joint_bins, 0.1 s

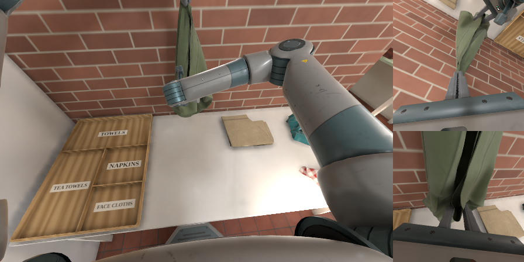R joints 94 13 -107 105 40 -95 115, 719 -49 1131, 76 -25 -60, -32 -95 0, 26. L joints 119 8 -83 79 73 -91 -75, 737 -44 1487, 70 0 -71, -40 82 -40, 3. Torso joints 850. Base. Head -7 51. Camera 134 -9 1570, 63 -7 -78, -11 -99 0

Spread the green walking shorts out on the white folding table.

128 128 128 128 128 128 128 52 128 128 128 128 128 128 128 6 128 128 128 128 128 128
